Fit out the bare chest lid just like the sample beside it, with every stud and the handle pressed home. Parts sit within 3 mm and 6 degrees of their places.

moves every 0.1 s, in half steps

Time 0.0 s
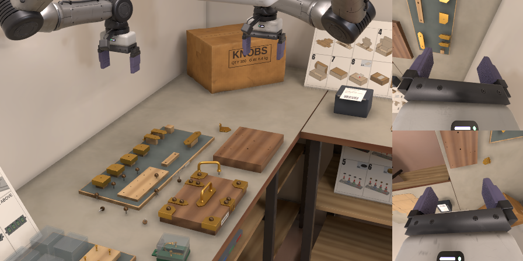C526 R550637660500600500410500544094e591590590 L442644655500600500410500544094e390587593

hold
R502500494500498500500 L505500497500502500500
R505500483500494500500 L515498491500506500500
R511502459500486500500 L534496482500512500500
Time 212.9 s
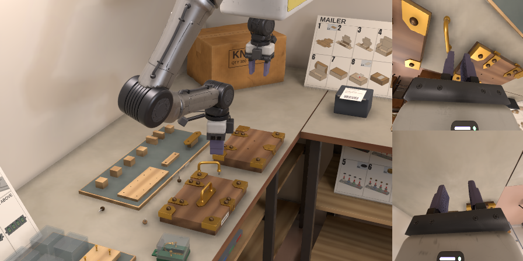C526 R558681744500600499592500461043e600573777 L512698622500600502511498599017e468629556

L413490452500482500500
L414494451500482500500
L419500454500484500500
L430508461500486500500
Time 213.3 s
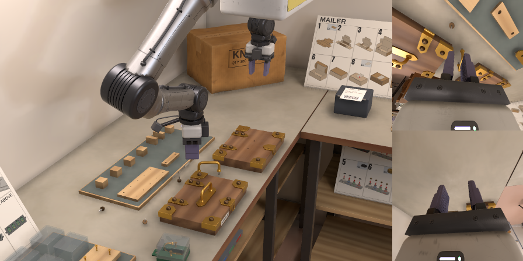C526 R558681744500600499592500461043e600573777 L494697611500600502498498600017e461618543

L451524475500490500500
L474538487
L491536496500498500500
L498524499
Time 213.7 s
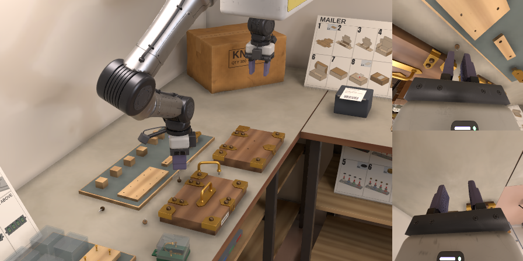C526 R558681744500600500592500461043e600573777 L486703608500600502493498600017e460616541

L500512500
L500504500
hold
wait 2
L500502500
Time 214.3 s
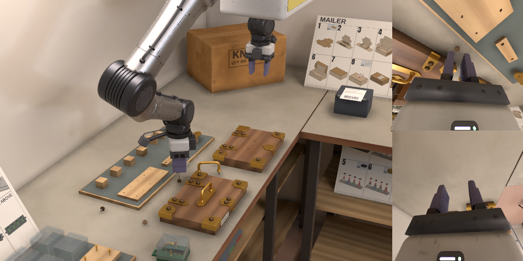C526 R558681744500600500592500461043e600573777 L486705608500600502493498600017e460616542

hold
hold
hold
L500506500
L498512499498500499500
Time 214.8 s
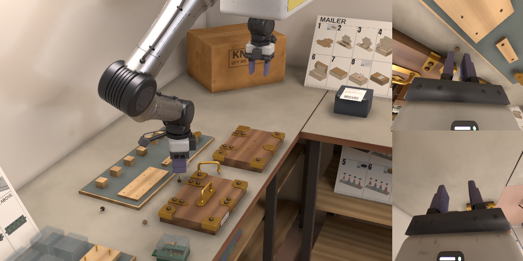C526 R558681744500600500592500461043e600573777 L486705608500600502493498600017e461617542

L500520500
L500526500
L501526498
L500522500
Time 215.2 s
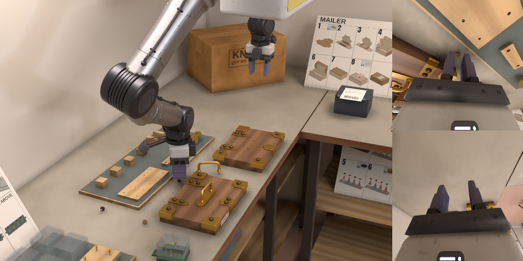C526 R558681744500600500592500461043e600573777 L486710608500600501493499600017e461619544

L499514502
L500508500
hold
hold
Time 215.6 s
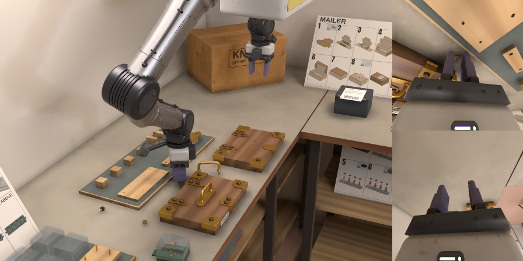C526 R558681744500600500592500461043e600573777 L486712608500600501493499600017e462619545

L500500500500500500483
hold
hold
hold
hold
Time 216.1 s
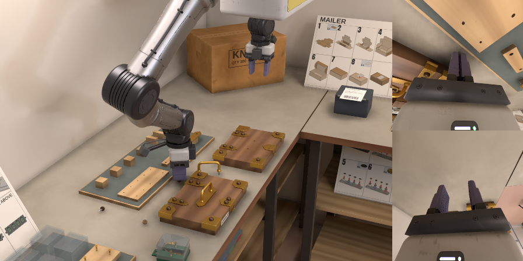C526 R558681744500600500592500461043e600573777 L486712608500600501493499600002e462619545

L500500500
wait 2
L498494499
L498486499
L498476499
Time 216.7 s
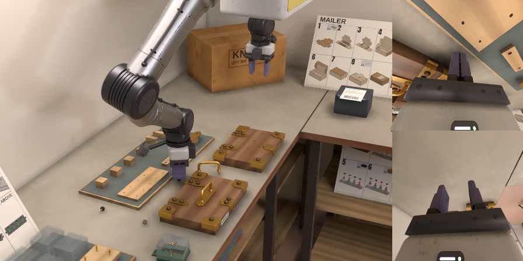C526 R558681744500600500592500461043e600573777 L486711608500600501493499600001e462619544

L500468500
L500472500
L500482500
L501492498
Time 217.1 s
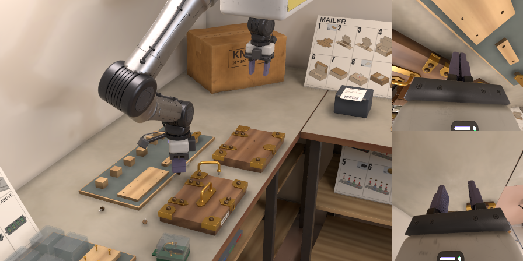C526 R558681744500600499592500461043e600573777 L486705608500600501493499600001e460617542

hold
L500498500
hold
L500500500
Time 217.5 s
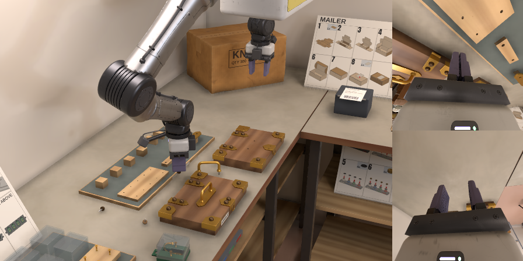C526 R558681744500600500592500461043e600573777 L486705607500600501493499600001e460616542

hold
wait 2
L501498504503502503500
R498500499501502498480 L502494509508504508500
R494500490497504495500 L503488513517510515500
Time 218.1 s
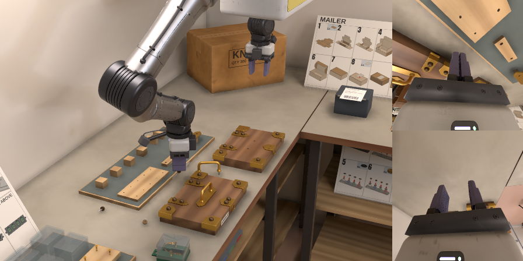C526 R558681744500600500592500460043e599573777 L486704608497600504495496600001e461616542

R485498478493508494500 L502482517524514519500
R472494456487516488500 L501478519527516522500
R462490438480524480500 L501476521531518523500
R455490428477528477500e436532508 L502476523531518523500
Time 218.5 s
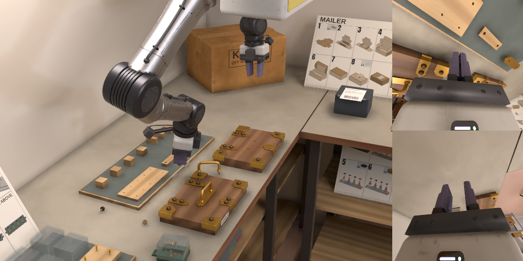C526 R553680735509599490586488451023e593577778 L487700612484596524508477597001e464615537

R451490425475530477500 L502476523531518523500
R451490425476530475500 L504476524531518525500
R454490422476530475500 L505476522531518525500
R452488421475530477500 L507476522531518523500
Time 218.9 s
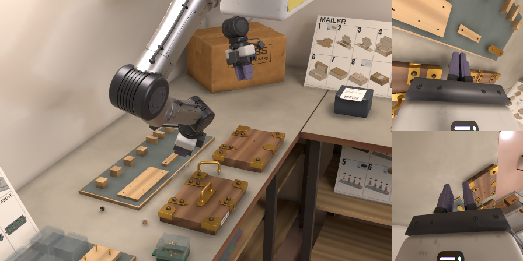C526 R542678719521593469569464437023e579585778 L487695617473584548526459587001e468615532

R450486423475530477500 L507476522531518523500
R450484423475530477500 L507474522529518522500
R448484420473530476500 L507472520531518525500e513500489
R448486422473530476500 L507472520531518525500
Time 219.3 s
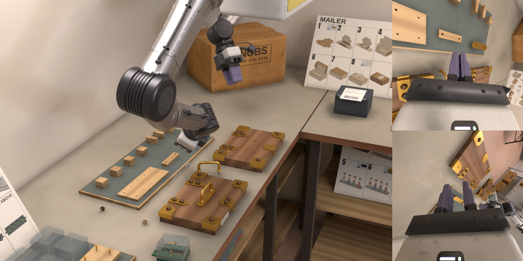C526 R532674702527581447546441433023e567593776 L489689622469566568545447572001e472615529

R447486424475530477500e450536479 L507472520531518523500
R447484424475530477500e454536478 L507472520531518523500
R447484424475530477500e461538473 L507472520531518523500
R446484422475532477500e466542471 L508472523531518525500
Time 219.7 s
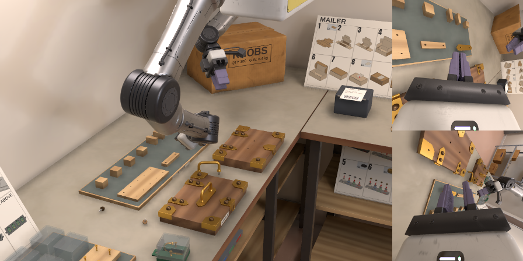C526 R520671686526564428519423439023e557601771 L490684626470543585563442552001e474616528

R446482422475530477500 L509470521531518525500
R446482424475530477500 L507470520531518523500
R443482425475530477500 L508470519529518522500
R445484426475530477500 L509470519531518523500
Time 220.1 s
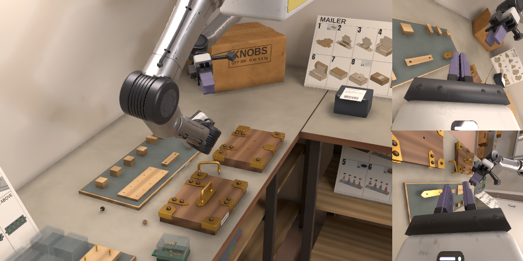C526 R508667669518545413492412453023e551611763 L492677631476518596578445530001e473617531

R446484428475530477500 L510472517531518523500
R451486427477530477500e483542454 L510472517531518525500
R453488428480528480500e481538454 L510470517529518524500
R464496433485520486500e483536456 L511472515529518522500
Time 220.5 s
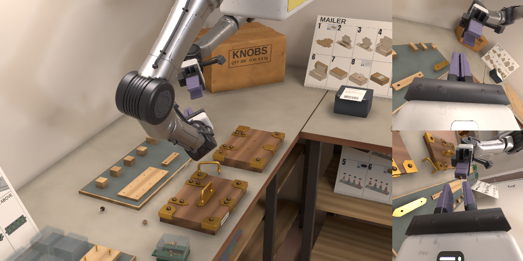C526 R497664654504528404469409472023e547620753 L494671634488493599589456507001e470619536

R478504441491512494500e483530461 L509476513528516520500
R492506459497504497500 L508482510521512516500
R498506477 L504488507514508510500
R501504490500500500500 L503494505
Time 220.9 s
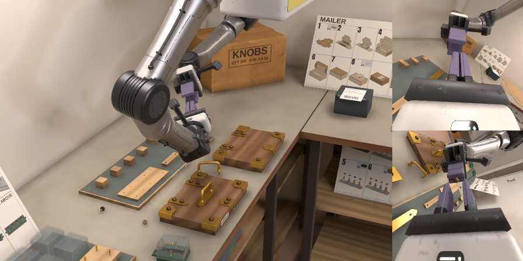C526 R494665644501524403464409477023e544625747 L496667637499476597594466492001e468621540

hold
hold
R500502500
hold
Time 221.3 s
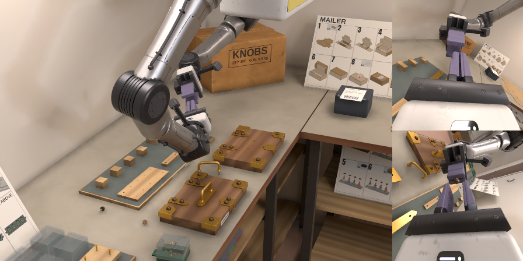C526 R494665644501524403465409477023e544625746 L496667637500476597594467492001e468621541

L500502500
L500502500499500502500
L499500502
L500500500500500500500
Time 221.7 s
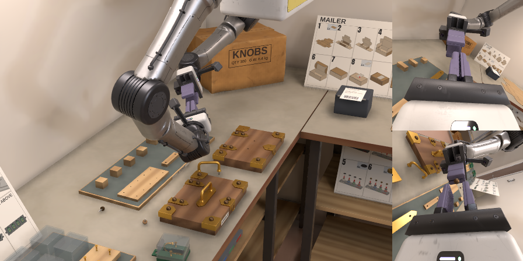C526 R494666644501524403465409477023e544625746 L496667637500476597594467492001e468621541

L500500500
hold
R501500496
R502502492502500501500
R504502485503500503500
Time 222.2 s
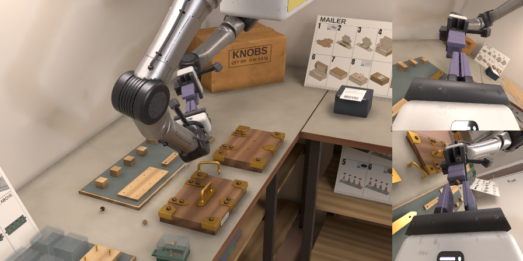C526 R495666643500525403465409477023e544625746 L496667637500476597594467492001e468621541

R503502480503498503500
R501504480
R498504483502500501500
R501504488
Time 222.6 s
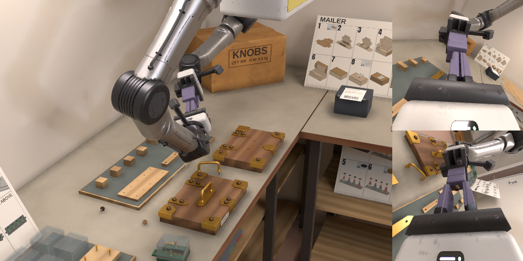C526 R495667639501526404466409475023e542626744 L496667637500476597594467492001e468621541

R500502492
hold
hold
R500500500500500500484
hold
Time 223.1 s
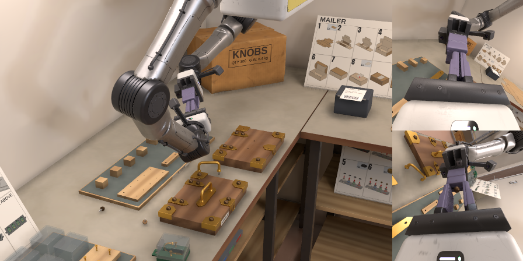C526 R495667638501526404466409475023e541626743 L496667637500476597594467492001e468621541

hold
hold
R500500500
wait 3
L500500500500500500514
L500500500500500500508
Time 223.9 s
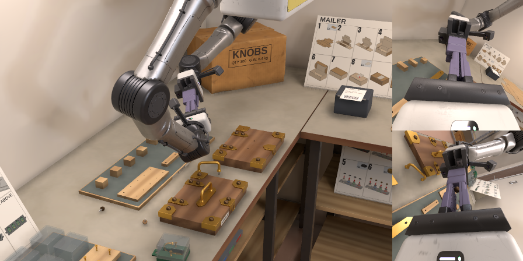C526 R495667638501526404466409475011e541626743 L496667637500476597594467492001e468621541

hold
hold
hold
hold
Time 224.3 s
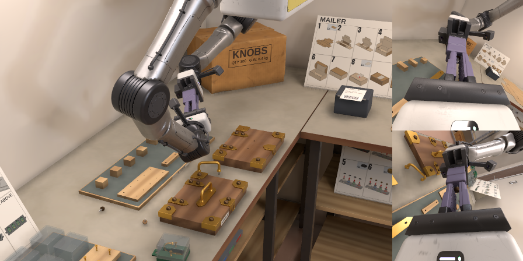C526 R495667638501526404466409475011e541626743 L496667637500476597594467492009e468621541

hold
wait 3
L500502494
L500504485
R500500506 L498506475497498497500
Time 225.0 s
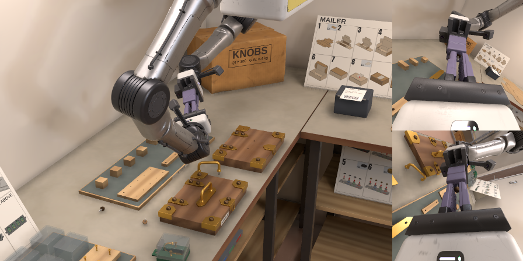C526 R495667638501526404466409475011e541626743 L496668635500476597594467492009e468621540

R503500513502500501500 L494508467494494492500
R510504523508500500500 L485510469488488484500
R519510532515502498500 L477510475483482479500
R527522538525502498500 L474510481478478474500
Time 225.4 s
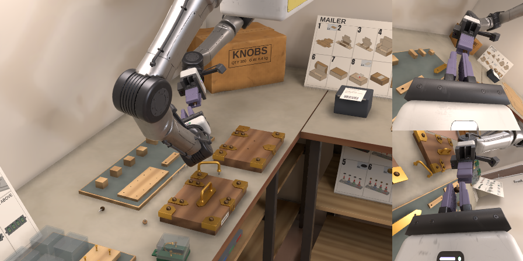C526 R498668643500534406465412468011e542623748 L492670629488487598589455505009e469618535

R535530538532502498500e464444542 L474510481477478471500
R540534535535502499500e445434537 L472510480477478471500
R540536537535502499500e437434527 L472508480477478471500
R538534537533500498500e466458518 L476508481478478474500
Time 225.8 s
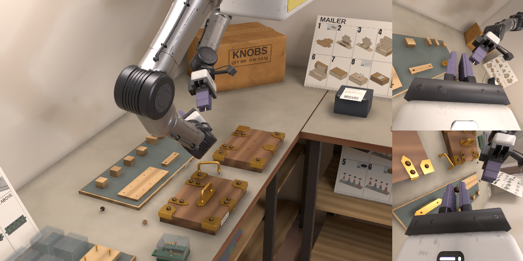C526 R506676651499557418464423447011e532611755 L487672625471509595575440528009e471613528

R535530534532500498500e515494514 L480508482480480474500
R536532534533502498500e547518510 L480508482480480474500e498482485
R537534539535504499500 L476510479478478474500
R536534543535504499500 L475510479477478471500
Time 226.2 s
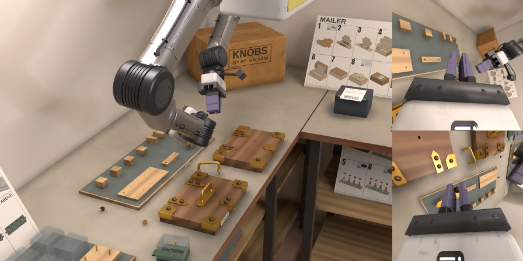C526 R514683659499575434462438431011e539612758 L482674621461530587557433548009e471609524

R538536543536504497500 L477510477477476471500
R539534541538502498500 L477510477477476471500
R541532540537502499500 L475510477477478471500
R541532540537502499500 L475510479477478471500
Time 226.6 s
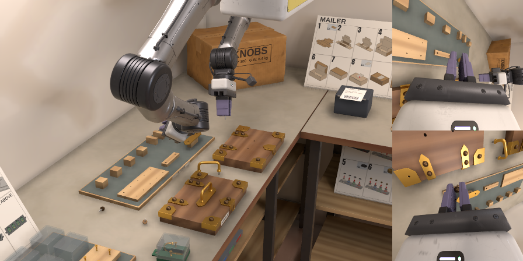C526 R523690668499590456460459418011e549615758 L477676616456553573532434568009e470605521

R543534540535502499500e522514493 L477510477477478471500
R543532542536502497500e518512494 L477508477477476471500
R540532544538502498500e519514491 L476508479475476471500
R539530541535502499500e517514490 L478510480475478471500
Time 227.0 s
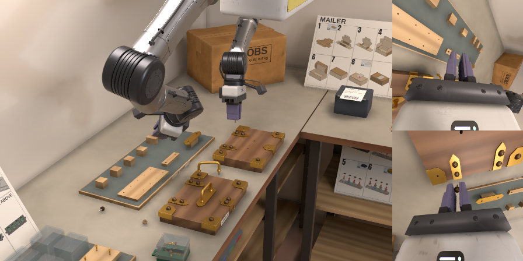C526 R532697677499598482458483411011e554618757 L472677612459573554506443582009e467601521

R537526539533502498500e515514489 L481508477477478471500
R529520532527502499500e511512490 L480508474477476471500
R520514520519502499500e504510491 L479508476477476471500
R510508511511500499500 L481508477477478471500
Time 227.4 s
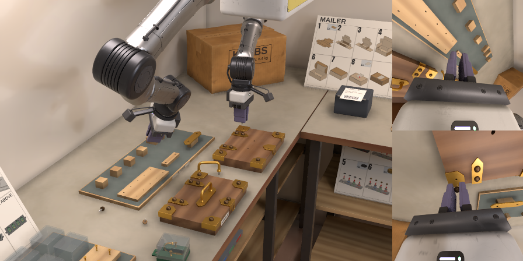C526 R537701683500600499457499410011e556621755 L468679606469589534481459589009e462598523

R503504503 L481508477475478471500
L481506477475478469500
L483506477477476469500
R500500500 L483506477477476471500
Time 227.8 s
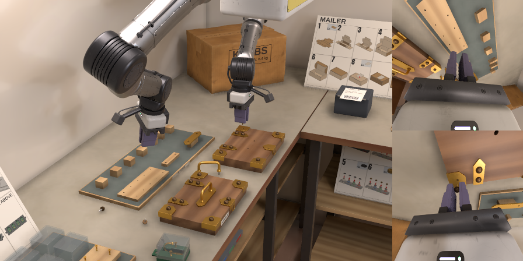C526 R537701683500600500457500410011e556621755 L464680601485598514459482589009e457596525

R502500499 L485504478478478474500
L488502484481484477500
L493502488488488484500
L497502495494494492500
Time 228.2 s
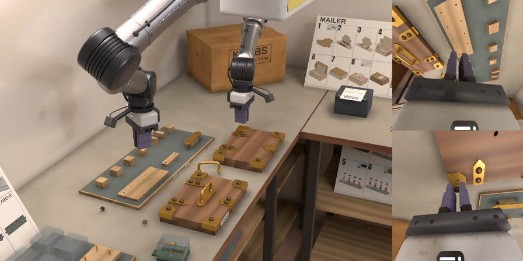C526 R537701683500600500457500410011e556621755 L462681598499600501448498585009e454595527

L499502498497498497500
hold
L500500500
hold
R500502500
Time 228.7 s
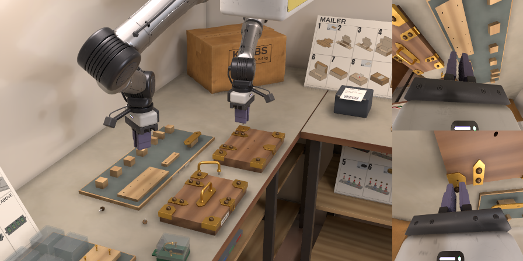C526 R538701683500600500457500410011e556621755 L462681598499600500448499585009e454595528

R500504500
R501508498499500502500
R499512498
R499514498
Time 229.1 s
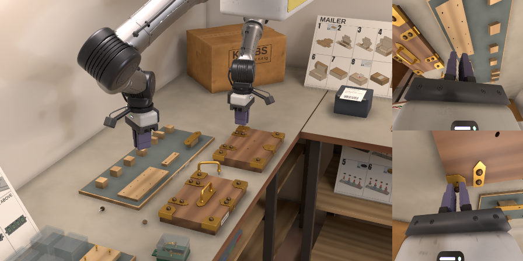C526 R537703682500600500457499410011e556622754 L462681598499600500448499585009e454595527

R499514498
R500512500
R500508500
hold
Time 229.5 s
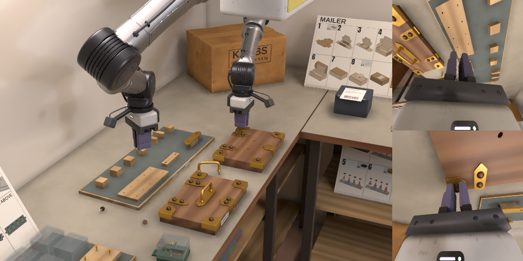C526 R537705682500600500457500410011e556623753 L462681598499600500448499585009e454595527

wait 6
R500502500
R500504500
R500508500
R500508500
R500506500
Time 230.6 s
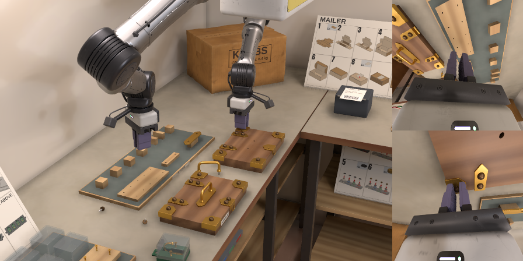C526 R537706682500600500457499410011e556623753 L462681598499600500448499585009e454595527

R500504500
hold
R500504500502500501500
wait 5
R500504500
hold
R500506500
R500506500500500500514
